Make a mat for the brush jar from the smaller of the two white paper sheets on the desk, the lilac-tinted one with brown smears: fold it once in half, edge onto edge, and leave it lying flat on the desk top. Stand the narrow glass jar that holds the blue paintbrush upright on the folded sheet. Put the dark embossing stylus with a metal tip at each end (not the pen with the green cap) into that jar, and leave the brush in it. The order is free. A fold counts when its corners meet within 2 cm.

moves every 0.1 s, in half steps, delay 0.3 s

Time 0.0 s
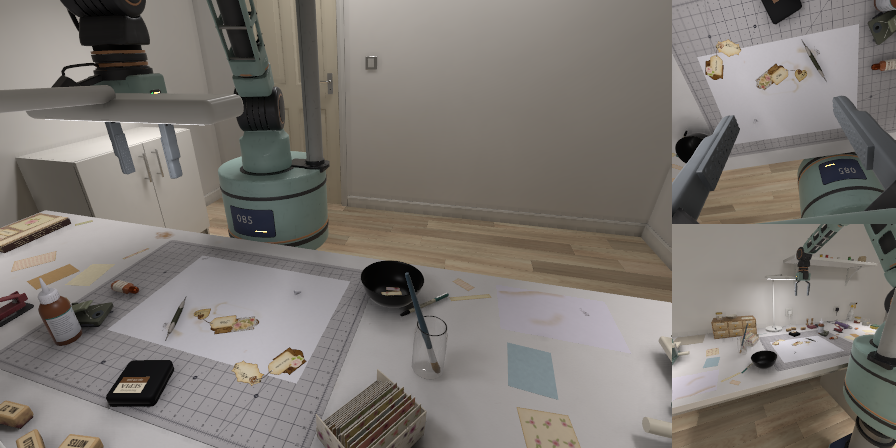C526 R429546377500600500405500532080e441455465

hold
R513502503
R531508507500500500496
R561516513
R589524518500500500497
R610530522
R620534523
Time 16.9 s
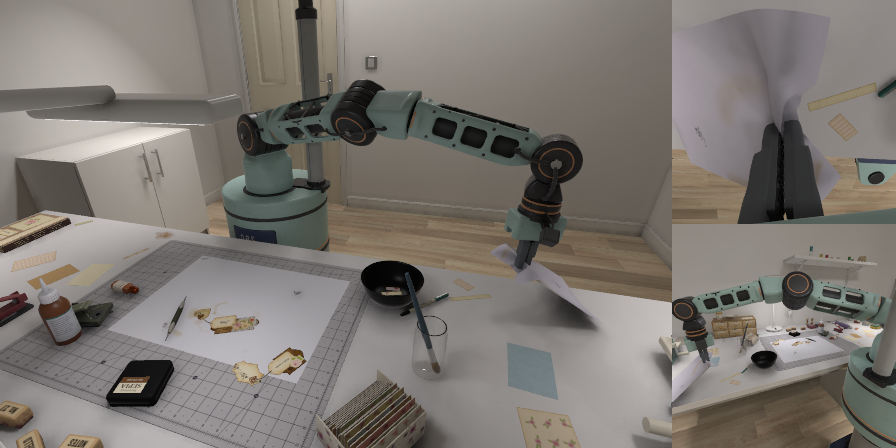C526 R587609395491600498400491499002e513537444

R478460508491466531500
R483466505489468532500
R485468503486468533500
R490472500484470533500
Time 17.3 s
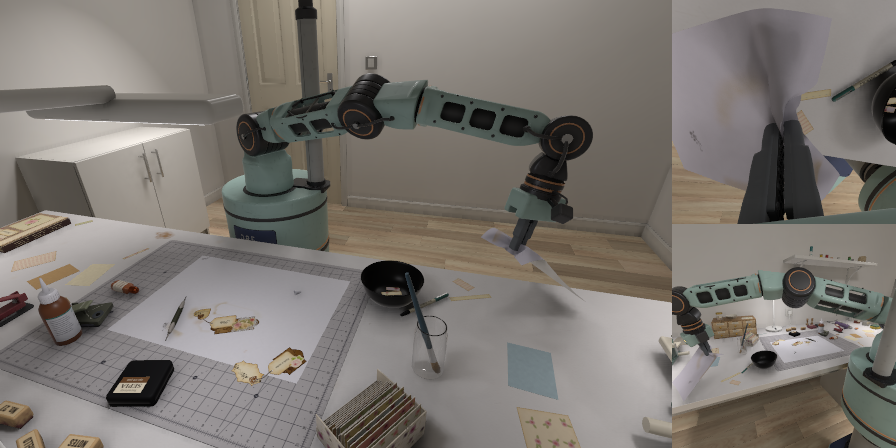C526 R583601397475597491406474477002e517534449

R493474497481470533500
R496476492479472532500
R500478490479472532500
R502480488478474531500
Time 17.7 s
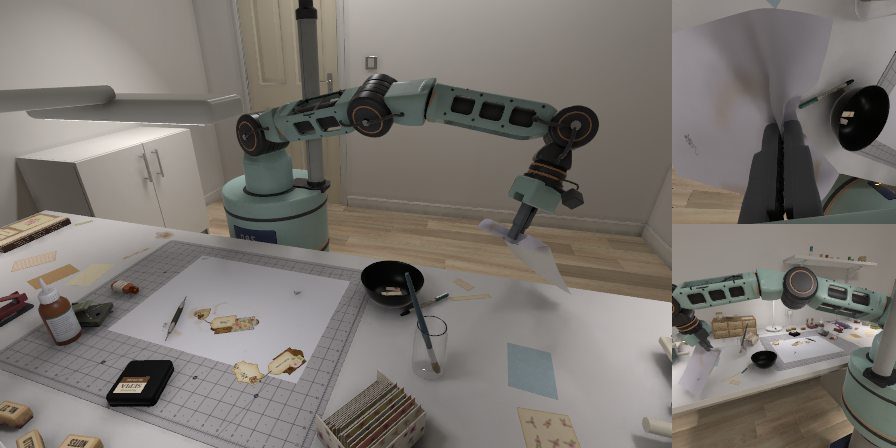C526 R581596397460589477419454463002e522535455

R504480488476474532500
R508482486475476531500
R511484486475476531500
R511486483473476530500e516520518
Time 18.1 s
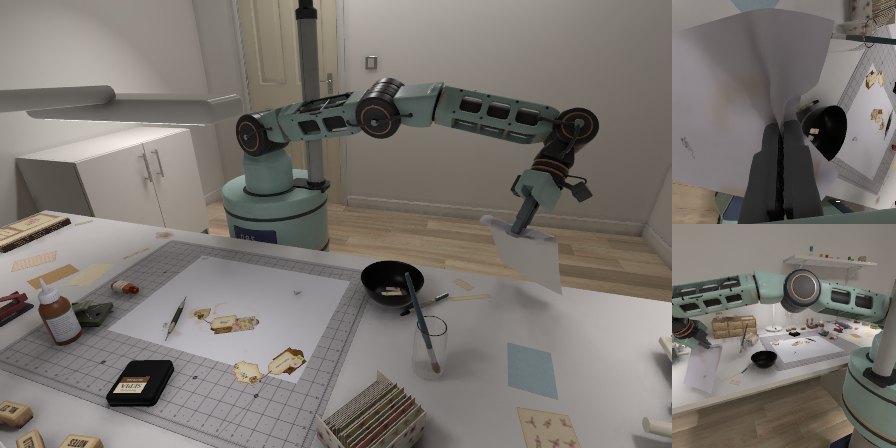C526 R581592396451578462434438458002e527537461

R511484483472476531500e507516511
R513484484471476530500e505516504
R516486487469476529500e504516501
R517488488470476527500e504514501
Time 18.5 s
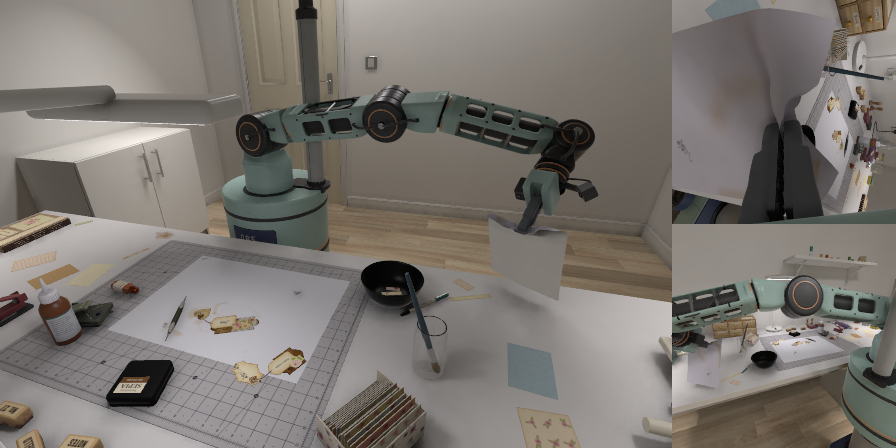C526 R583589393444559441456419461002e531541466

R517488488469478526500e504516501
R517490488467478525500e506518499
R520494488464480525500e503528503
R520496488463480524500e503532500
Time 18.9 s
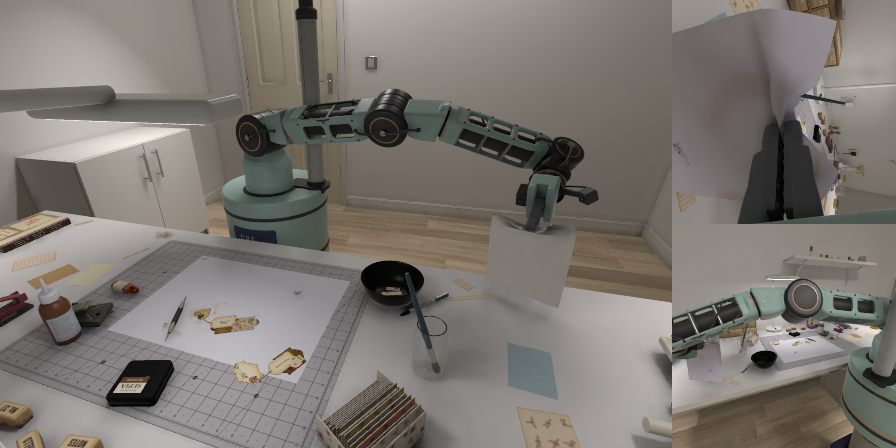C526 R585587390445537425476407472002e532544466

R520496491462480521500e505534497
R521498494461480520500e505538497
R521498494461482520500e501542498
R522498495462482518500e504546498
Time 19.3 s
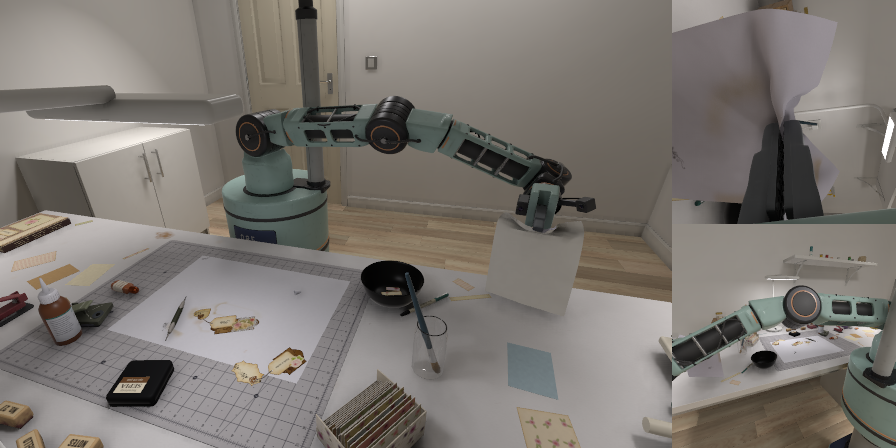C526 R588586388450515414491401488002e532548467

R522500495465482518500
R518500497470486515500
R514498498477490512500
R507498501487494507500
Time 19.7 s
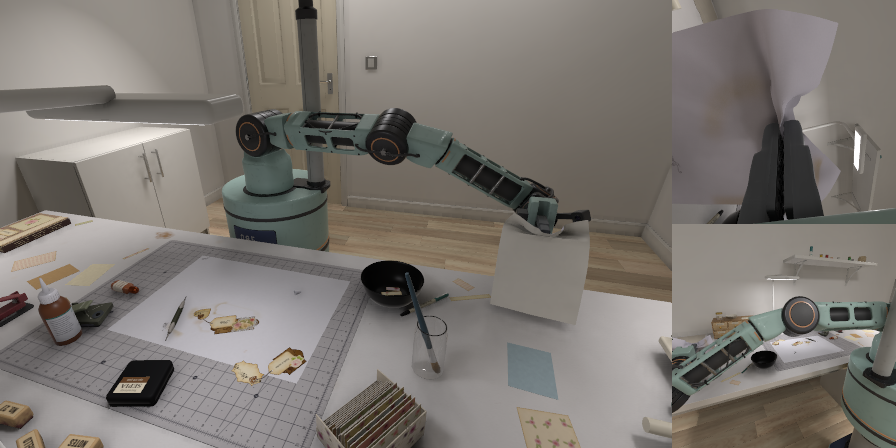C526 R592585387462487409504401513002e533555466

hold
hold
hold
hold
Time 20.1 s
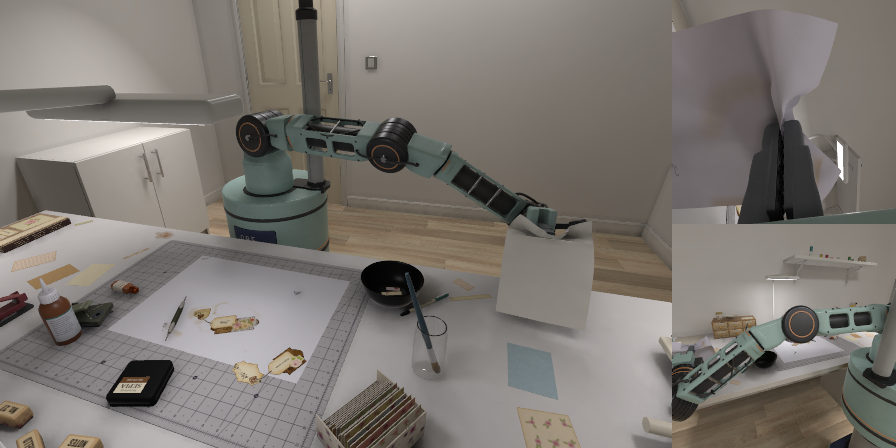C526 R595586387468473409509404525002e534560467

R498510499505500497500
R500522497512500494500
R500534497522500492500e493496487
R501538498532500490500
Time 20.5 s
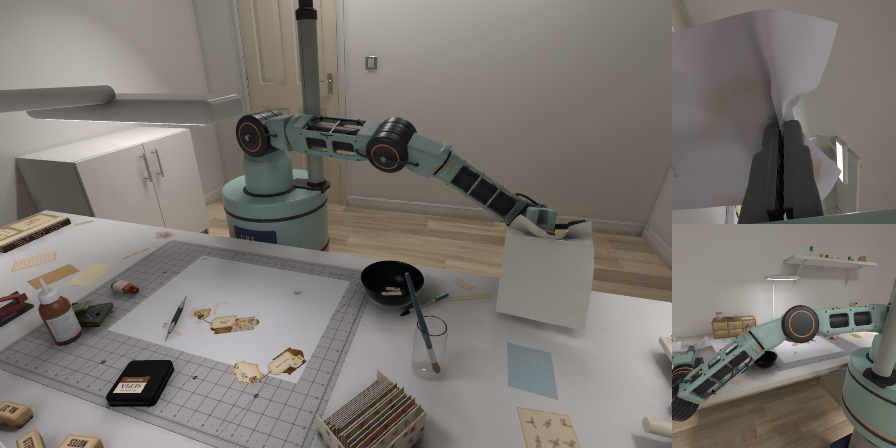C526 R595586386469473409509404526002e533560467

R502536501538500487500
R503532505540500486500
R504530508540500486500
R502530510541500487500
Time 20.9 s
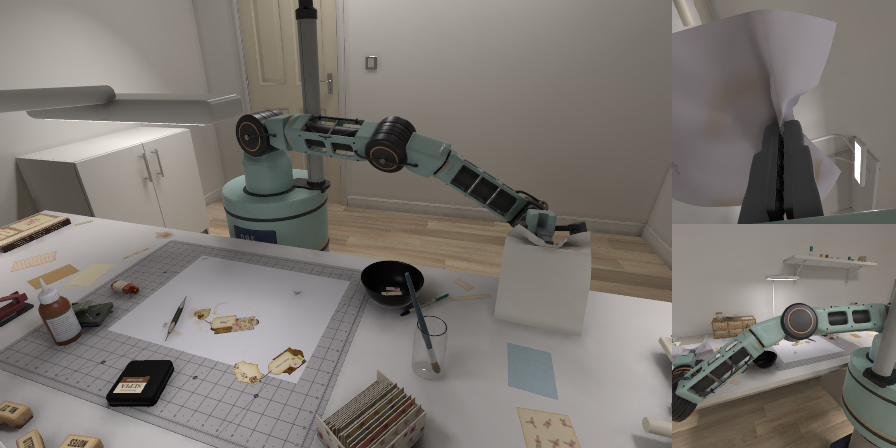C526 R595591386468487406504401512002e533559465

R501530508543500485500
R501532508543500485500
R504534511540500486500
R504532511538500487500
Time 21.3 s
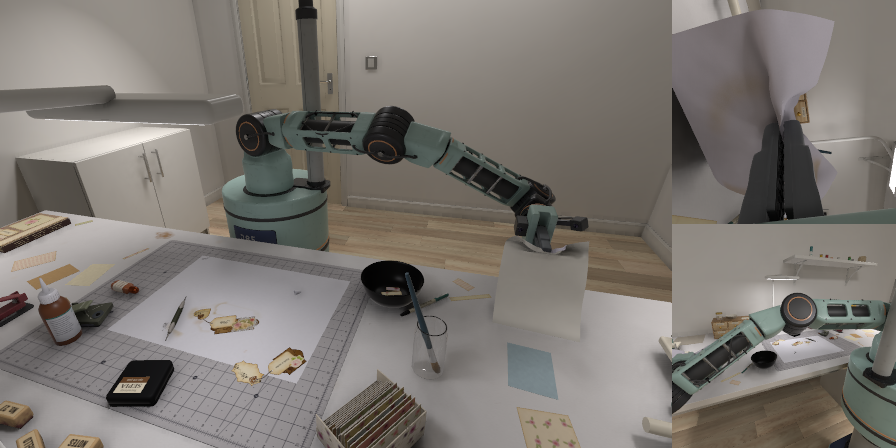C526 R595597387468512406496401488002e531553463

R504526511532500490500
R502518507525500492500
R501510506
R500504503
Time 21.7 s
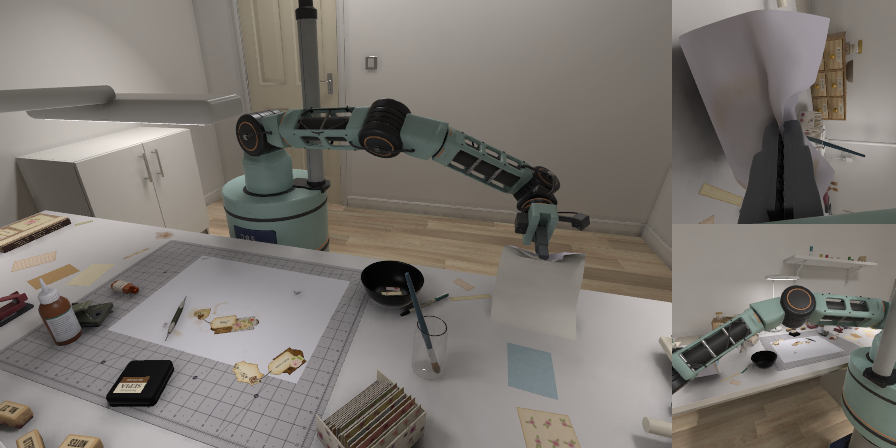C526 R596602389469534411489406468002e528548459

R499500502501500498500
R500500500
hold
hold
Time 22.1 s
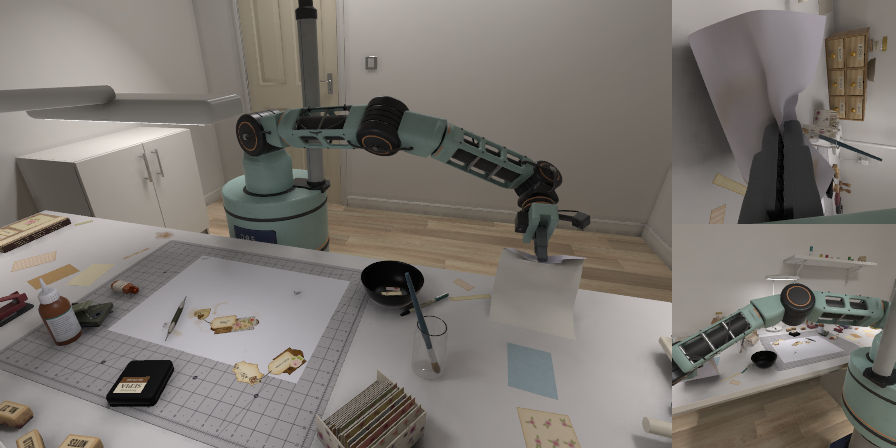C526 R596605390471545415486411458002e526547457

hold
R498502499507500498500e493502489
R498506496514500496500
R496512492525500492500
R496516489532498490500
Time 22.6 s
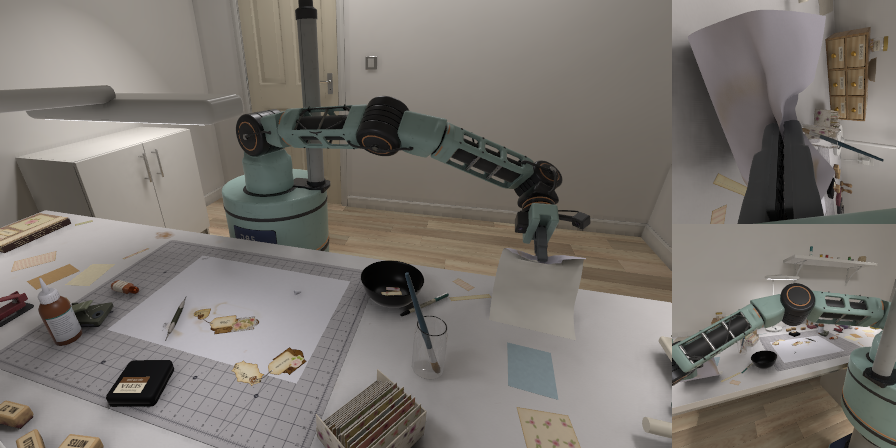C526 R596605390471545416485411458002e526547457

R496518489538498487500
R494520488540498486500
R496522489540500486500
R498522490538500487500
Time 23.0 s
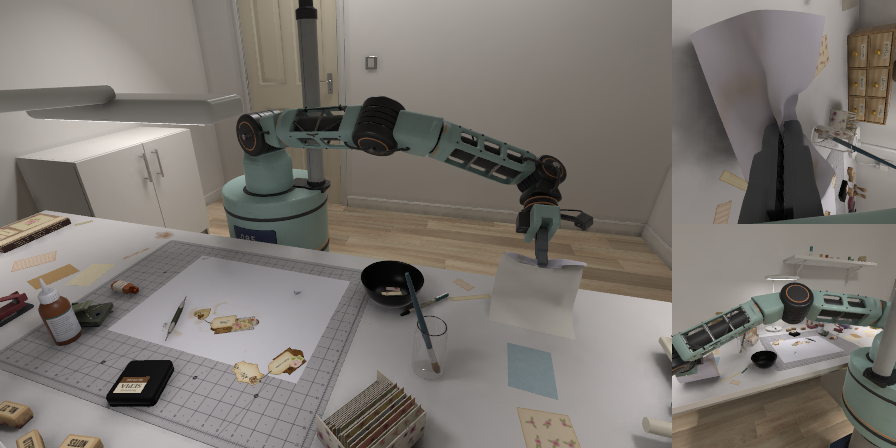C526 R596607388474558423481419445002e524546454

R498518493532500490500
R498512496525500492500
R498506496515500494500
hold
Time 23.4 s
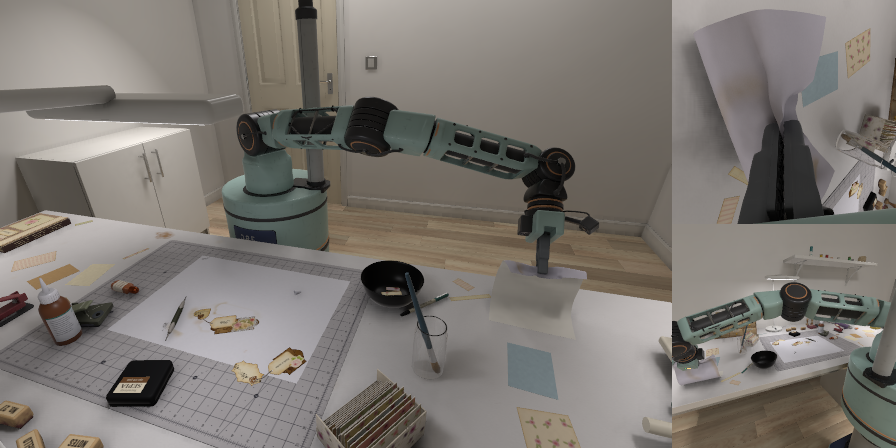C526 R595611386479576439476436428002e519545449

hold
R499498502
hold
hold
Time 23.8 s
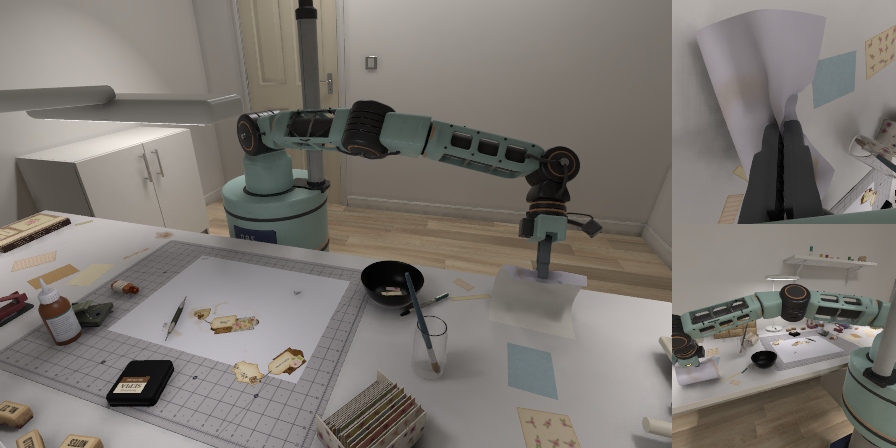C526 R595612386482582446474443422002e517546447

R497504500506502499500
R497512500511504496500
R496522499522508492500
R496528499527510489500
R496526499529510490500
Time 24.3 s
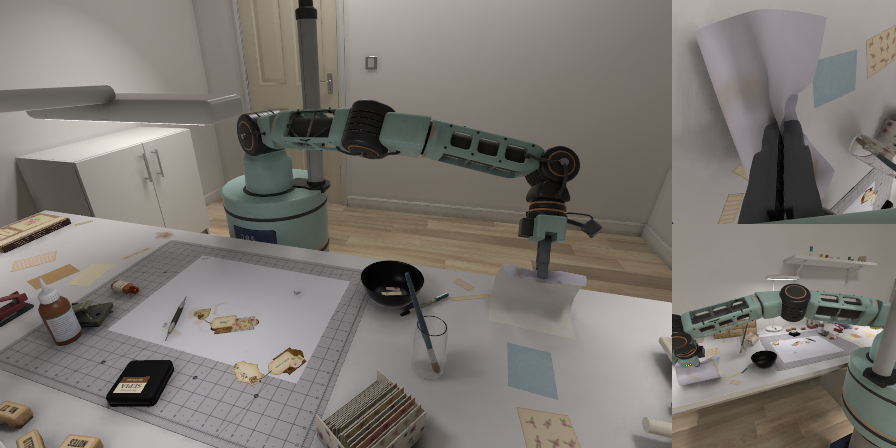C526 R595613386482583447473444421002e517546446

R496520499522508492500
R497510500514506496500
R499504502
hold
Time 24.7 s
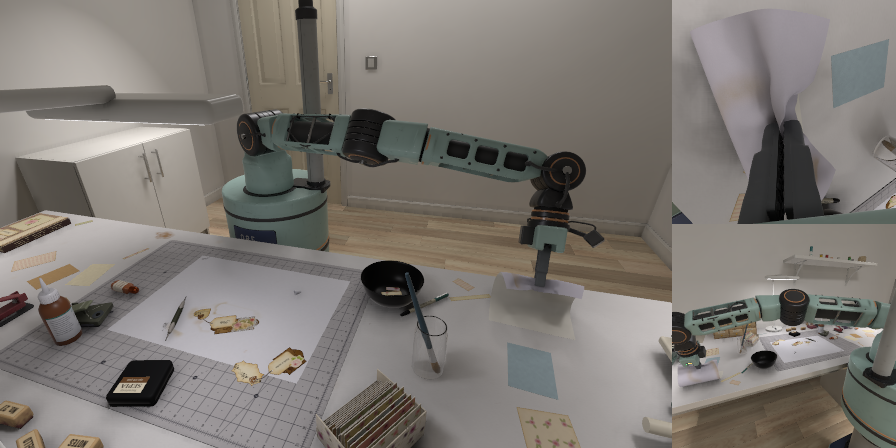C526 R594617386484590460467457416002e517550446

hold
hold
R500516500505502497500
R498532499509504495500
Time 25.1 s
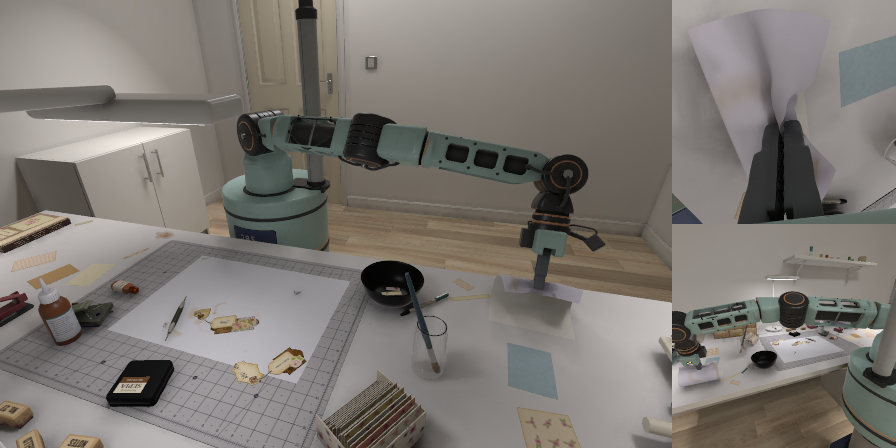C526 R594618386485593466464462415002e518552446

R498548499509504495500
R500552500505502497500
R502552501504500498500
R502552501
R500540500
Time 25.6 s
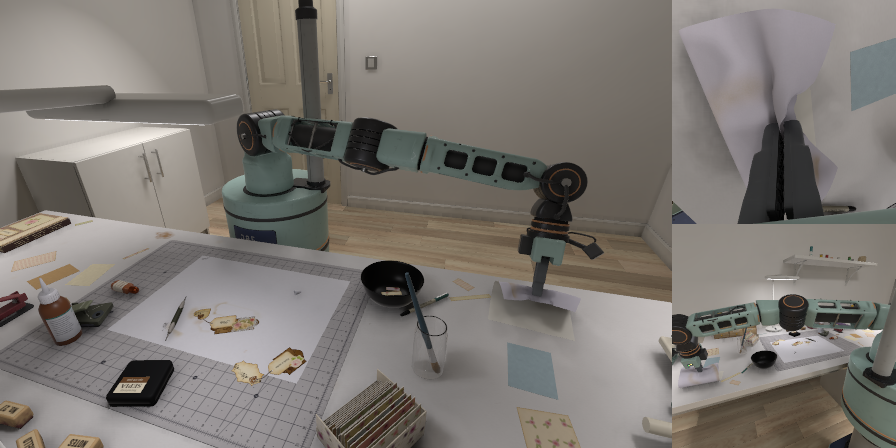C526 R594623386486594470461467414002e518556447

R499530502
R498514499
hold
R500504500
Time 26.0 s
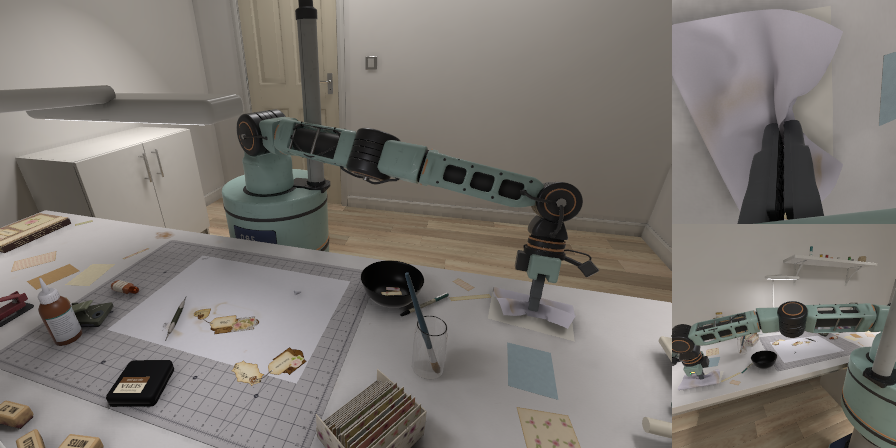C526 R594632386487595472461469413002e520561448

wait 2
R499500502
R500496503501500498520
R502488504
R502482504500500500528
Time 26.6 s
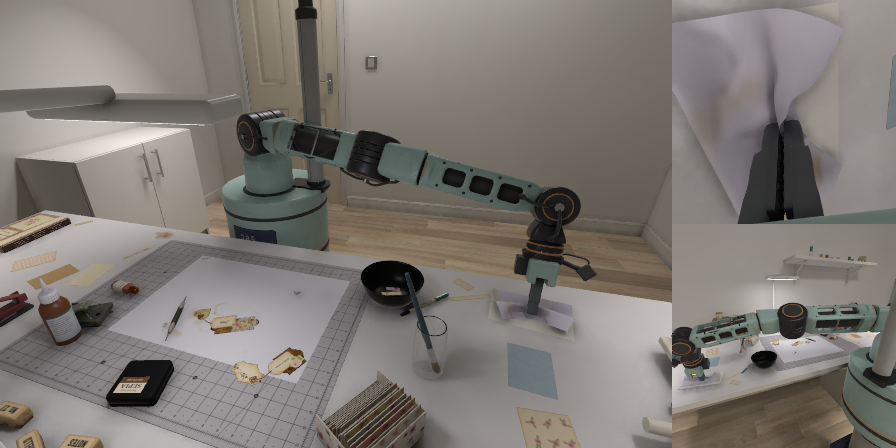C526 R594633386487595471461469413002e520562448

R502476507
R502474510500502500500
R504464511501508498500e494484495
R503440513501516496500
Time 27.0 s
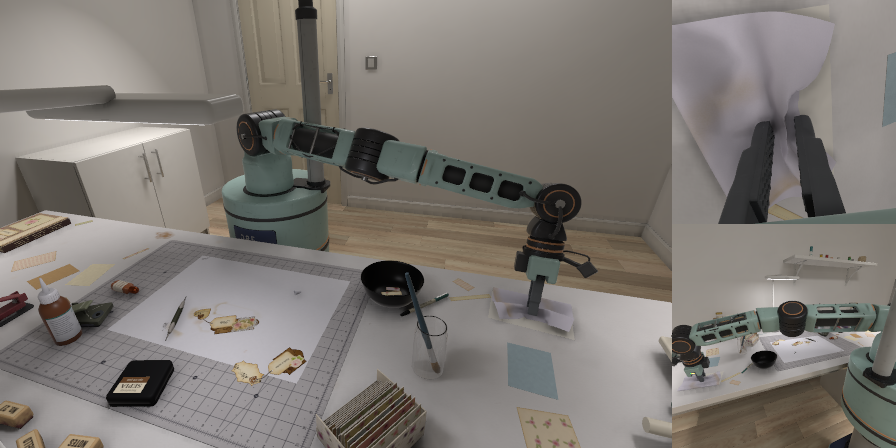C526 R594631386487595471461469413026e519561447

R505414517502526494500
R502402520502536494505
R501416518503542493500
R501446518505544491510
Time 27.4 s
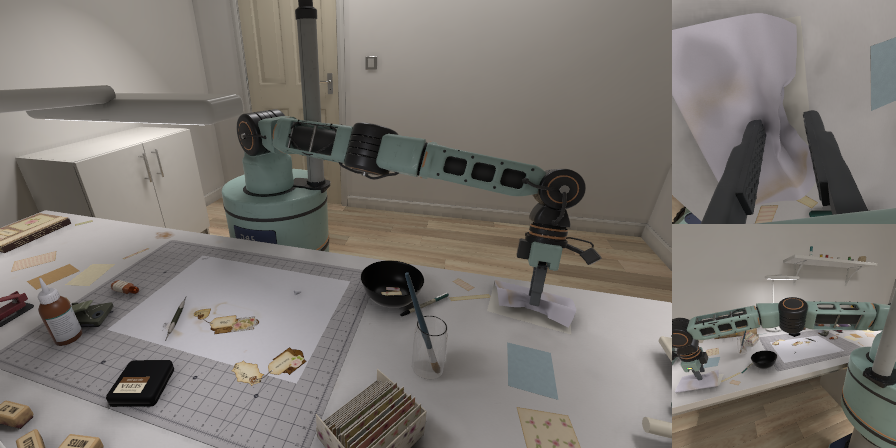C526 R594624388487595473456470416030e519557447

R497474516505544491500
R497484516503544490511
R496490517502544491500
R496492515502546491505
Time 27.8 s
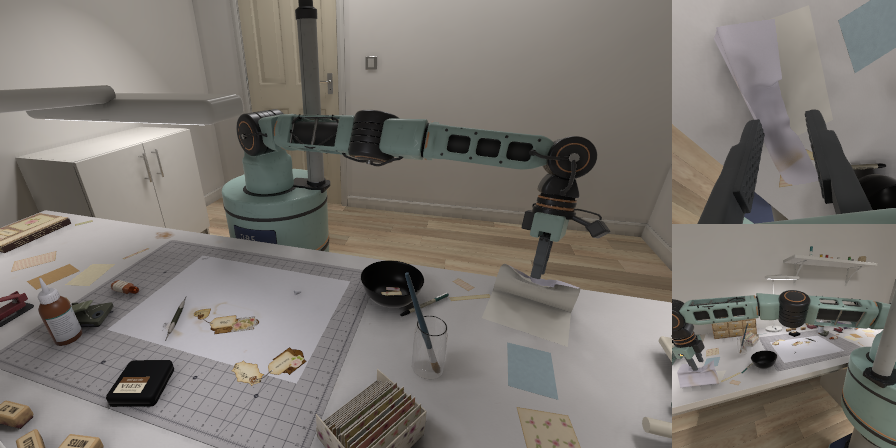C526 R595611391486597478435474429039e521551449

R497494513505546491500
R498494512505546491505
R500498513505544491500
R503498513502544491505
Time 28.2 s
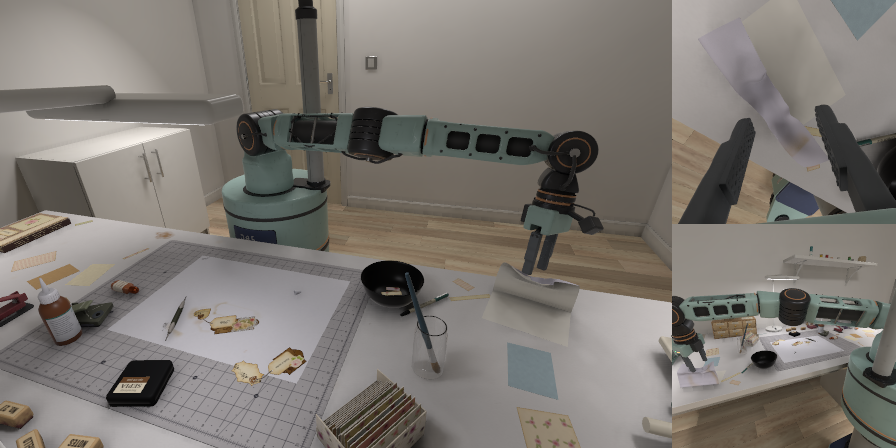C526 R594609394486598483417479449049e520549449

R503498513503544490500
R502496510503544490505e490504487
R505498509505544491500e494506495
R507500508505544491505e498508499
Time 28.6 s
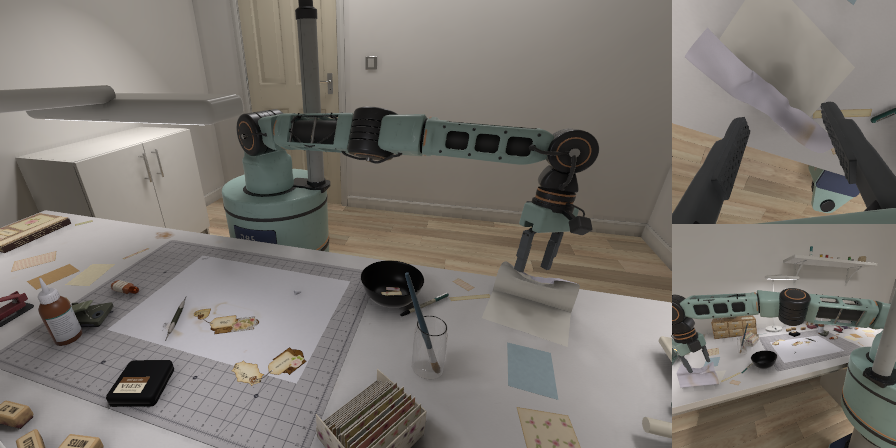C526 R595608396488599489405485473059e520549449

R509500508503544490500
R508500506503544490505
R509498505503546490500
R509498505502546491504
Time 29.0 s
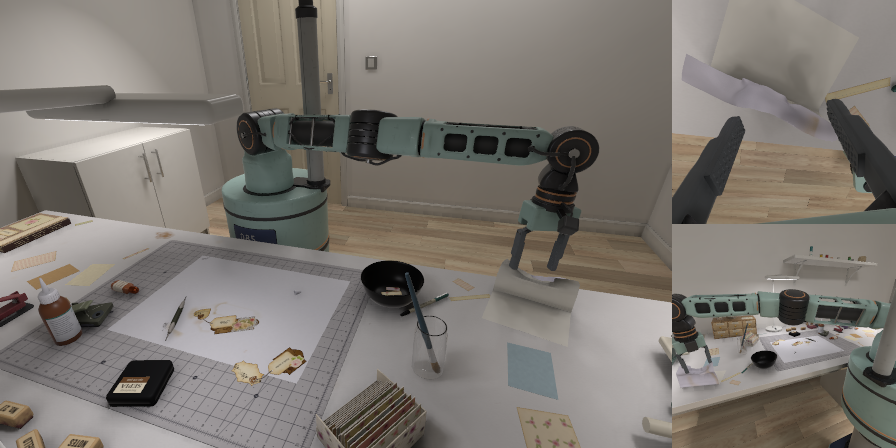C526 R596608397492599494400492499069e519549447

R508500506503544493500
R505500507503540493500
R505500507503532493500
R502500504502522494500
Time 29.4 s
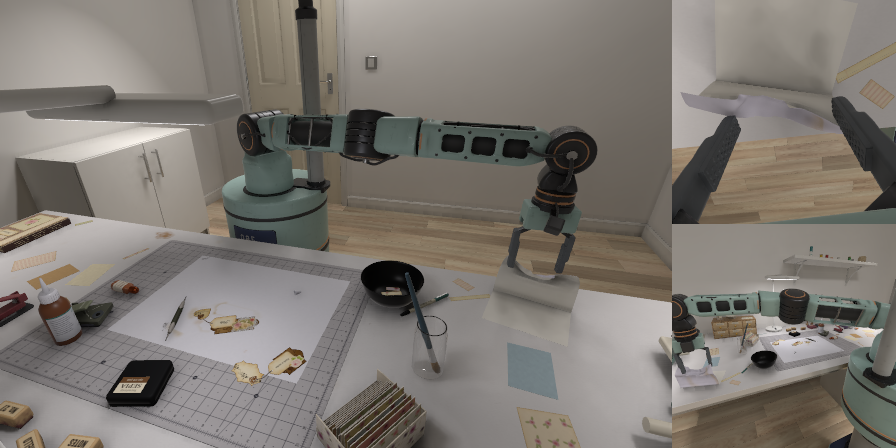C526 R597608398496600497403497523078e517549446

R502500504501512496500
hold
R499498502500502500500
hold
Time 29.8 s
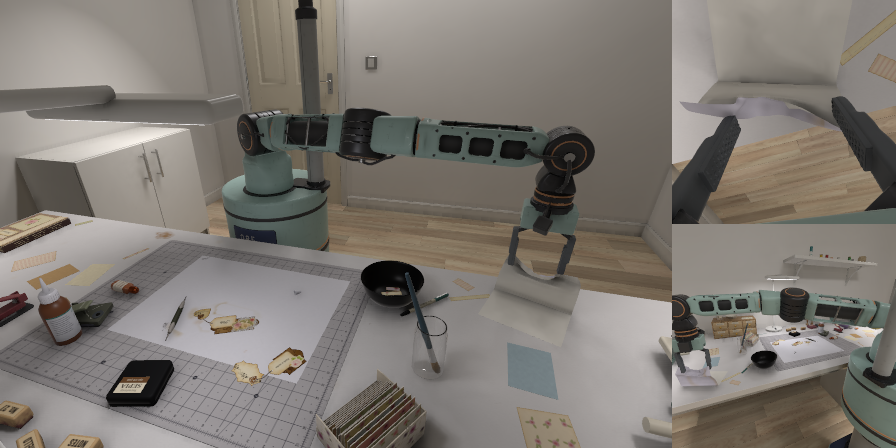C526 R598609399500600500410500544078e515548444

hold
hold
R500480500
R502462501500498500500
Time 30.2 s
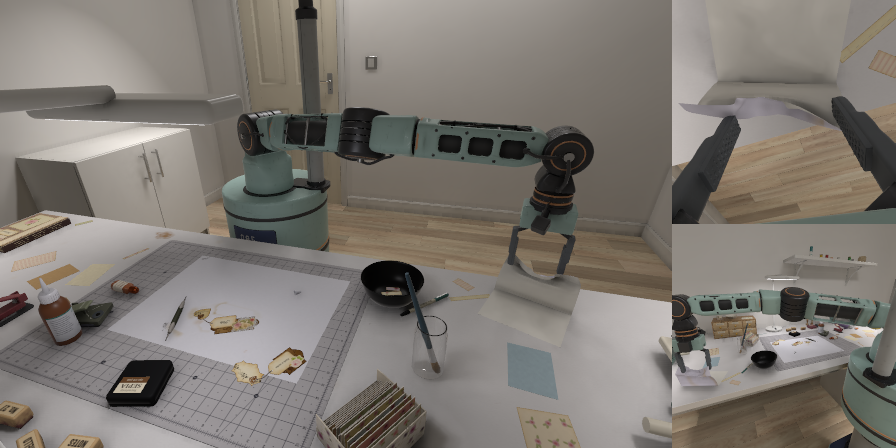C526 R598609399500600500411500545078e514548443

R502452501499488502500
R502460504497476503496
R503478503496466505500
R503490505497460507493
R505498507497458507500
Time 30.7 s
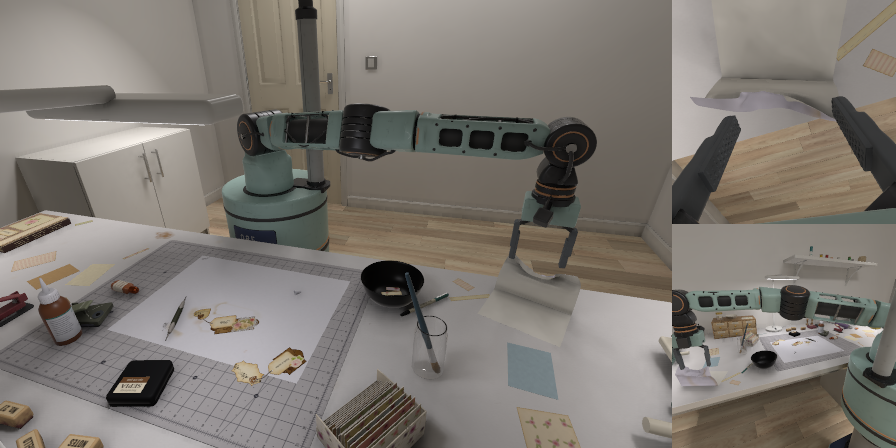C526 R598605399500600500411500545078e515546444

R504502508495456509490
R502504507495456506500
R503504505495454506497
R505504504497456507500
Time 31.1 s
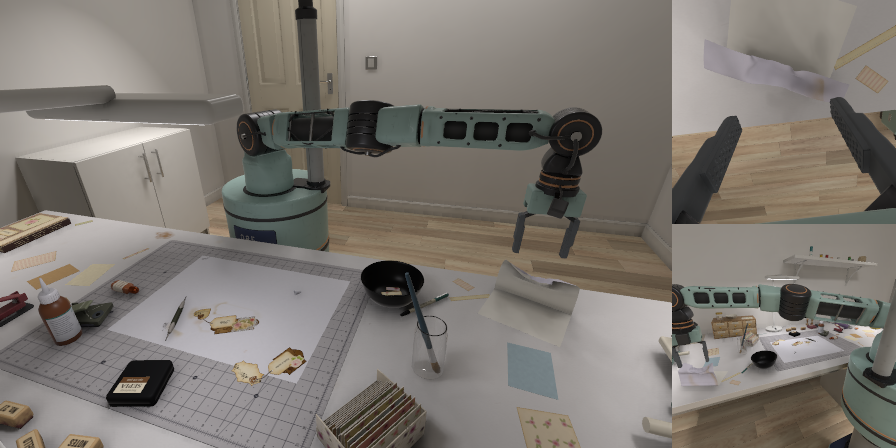C526 R599601400497600497403497523071e519546449

R506504505495456509496
R506504505495456509500
R506504505495456506497
R507502503497456507500
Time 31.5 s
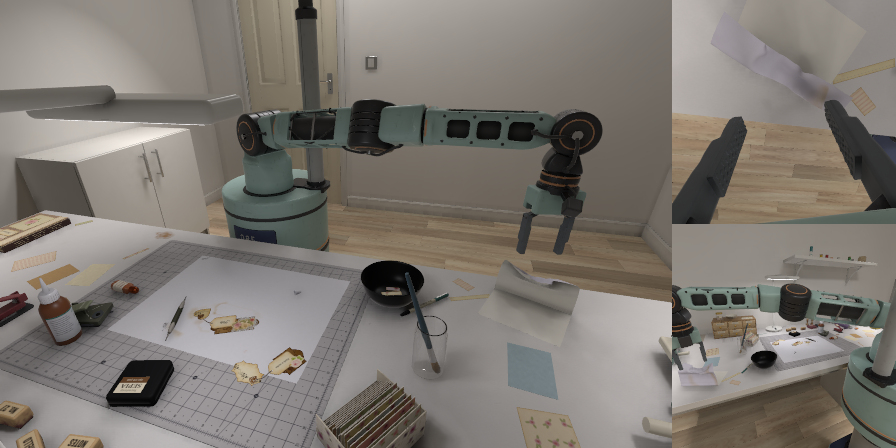C526 R599602401494600493400494496065e520546450

R509504505497456507497e507508508
R510504503495456509500e508512512
R510504503495456506497
R509502502495456506500
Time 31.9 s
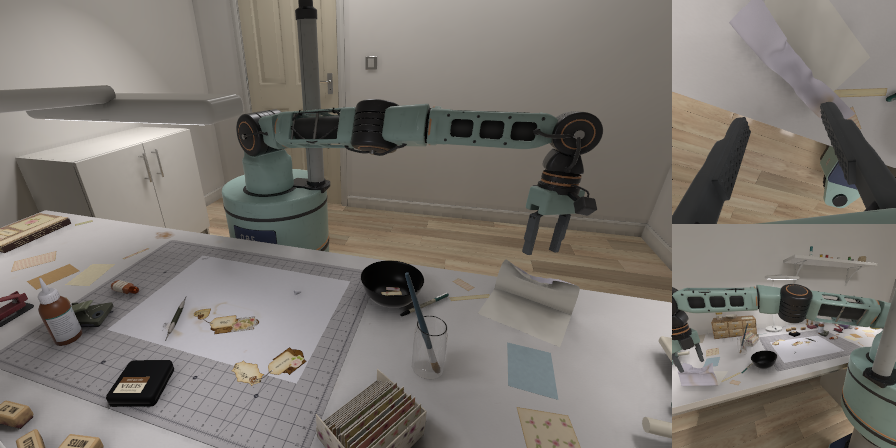C526 R600603402492599489404489473058e522546452

R510504503497456507497
R507504503497456507500
R507504503497460507500
R506502502496468505500
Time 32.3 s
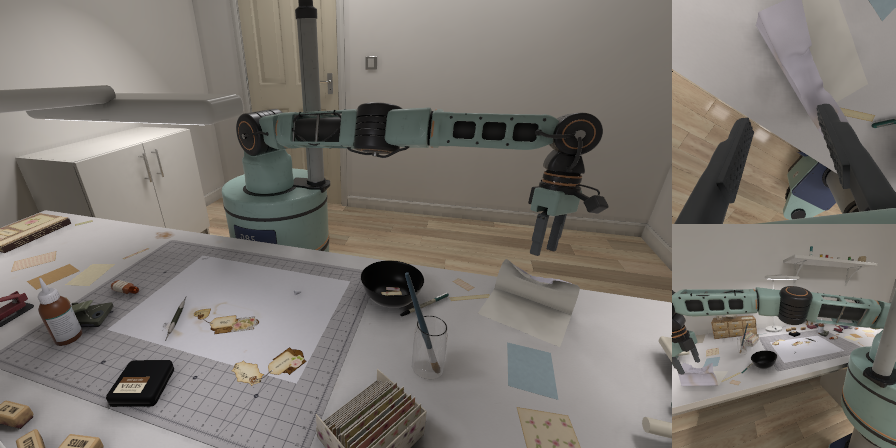C526 R602603402491598484418483446052e523547453

R504500501497476503500
R503500503
hold
hold
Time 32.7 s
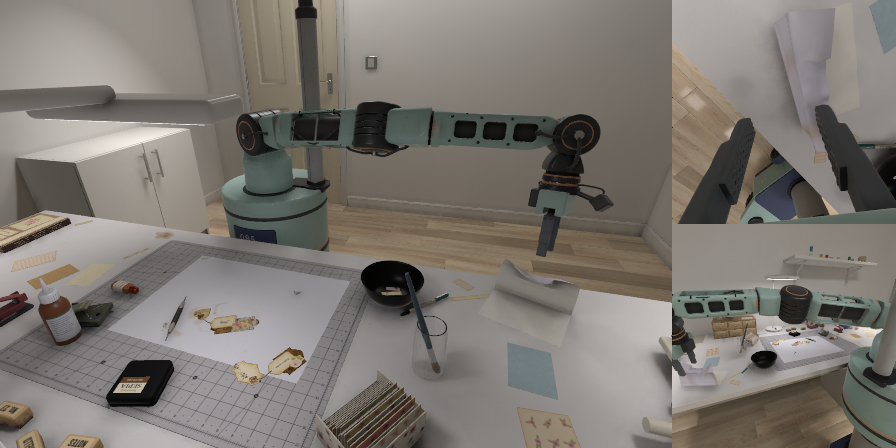C526 R603604402491597479434479428049e523546452

R500498500500500500500
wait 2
R495514496
R491530492
R487550487
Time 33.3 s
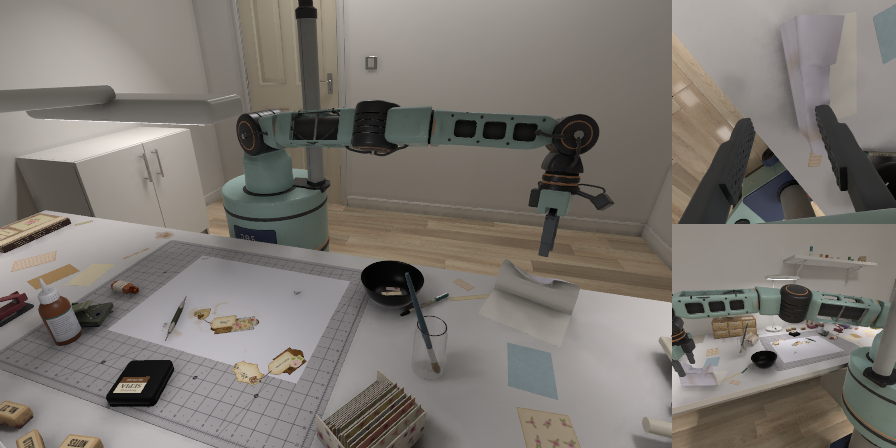C526 R604604403491597478438478424049e522546452

R487556484
R487554484
R484546482
R480534476
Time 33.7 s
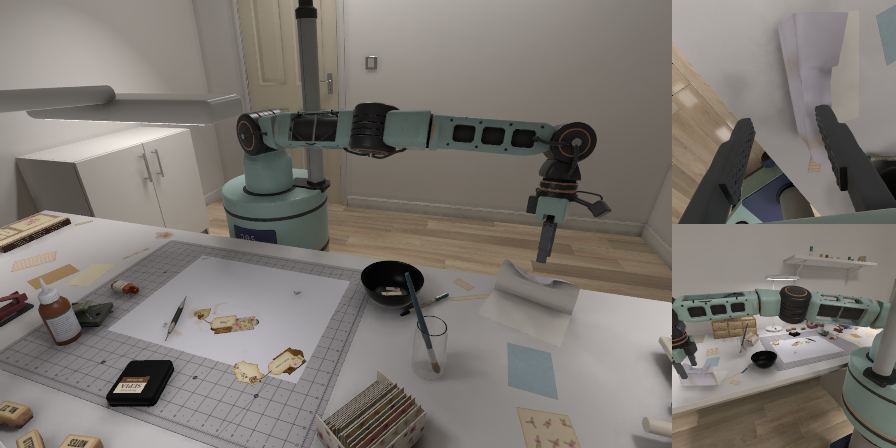C526 R603609401491597478438478424049e521547450

R479526472
R477526471
R477530471e478520480
R479530475
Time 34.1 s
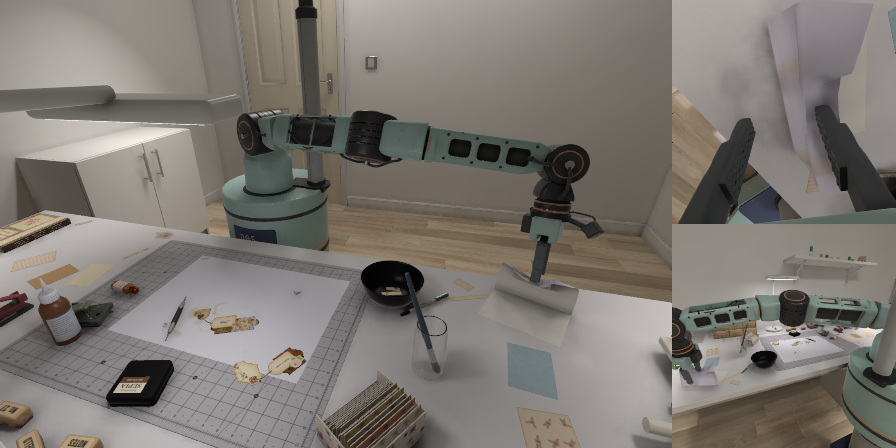C526 R600617398491597478438478424049e518551447

R482528481
R490516487
hold
R500502500500500500497
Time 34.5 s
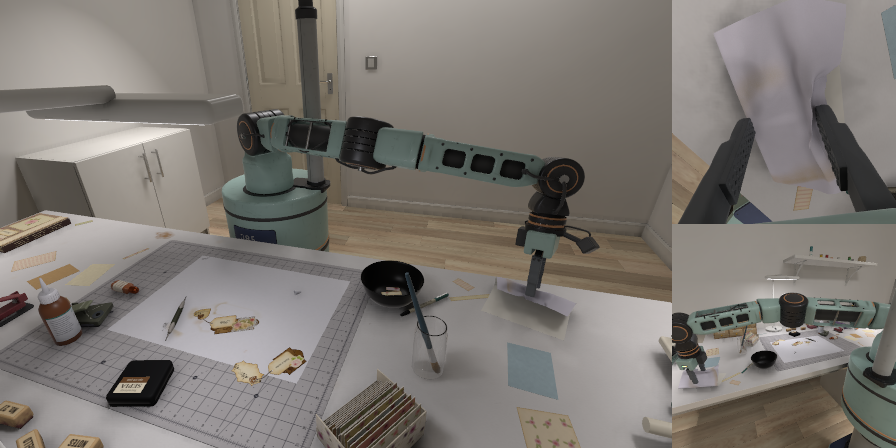C526 R596622393491597478439478424049e515554443

hold
hold
hold
hold
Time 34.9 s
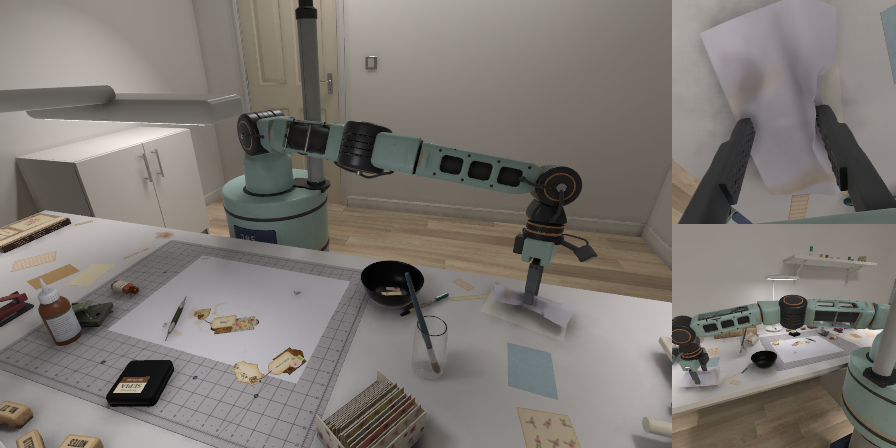C526 R595625392491597478438478424049e515555443

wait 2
R498508499
R498516499
R498522499
R500520500
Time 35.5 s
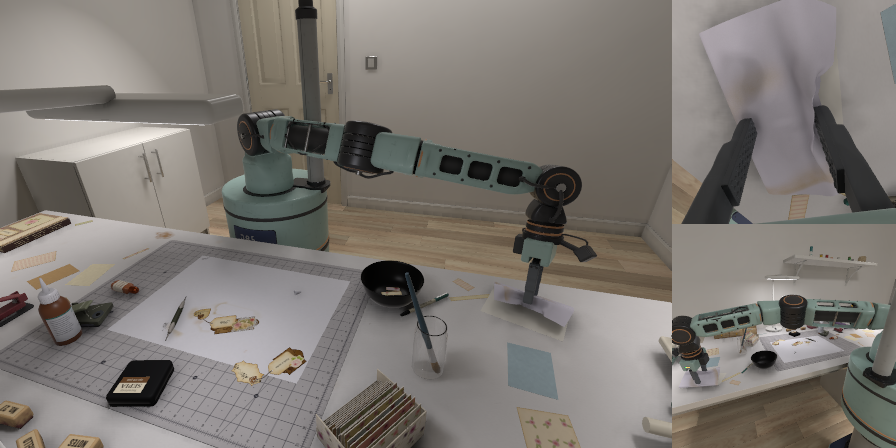C526 R595625392491597478438478424046e514555443

R500518500
R500516500
hold
R498506499499500502503
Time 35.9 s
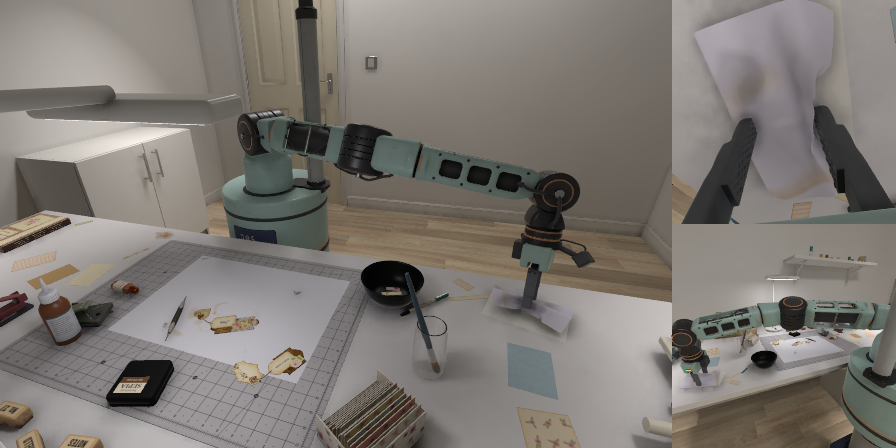C526 R595628391491597478438478424046e515557443

R498506499499500502503
hold
hold
hold
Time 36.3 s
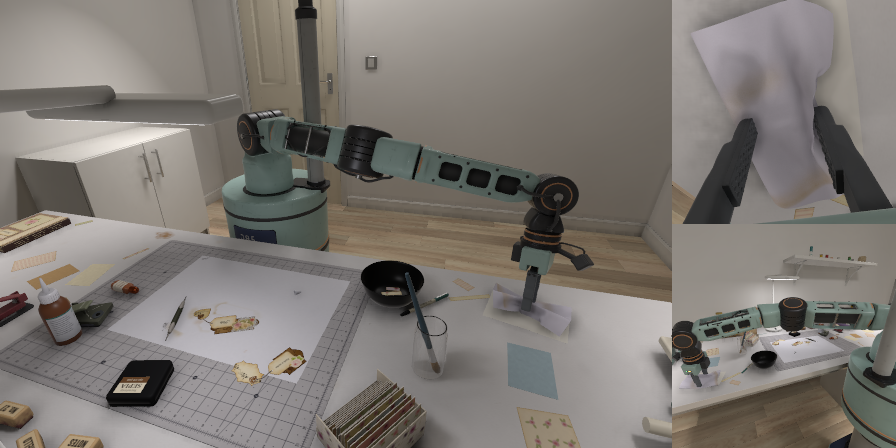C526 R595629391492597478438478424045e515557443

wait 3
R500488500
R500468503
R505442507
R508426512
R510434513
